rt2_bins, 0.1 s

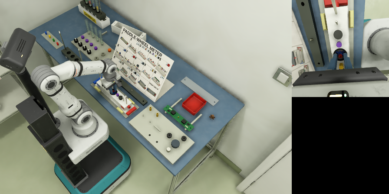R 303 -5 45, 0 -1 -100, -100 0 0, 20. Base. Camera -207 -819 1356, 39 40 -83, 72 -69 0

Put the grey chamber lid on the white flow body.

0 128 126 139 128 128 128 209 128 128 128
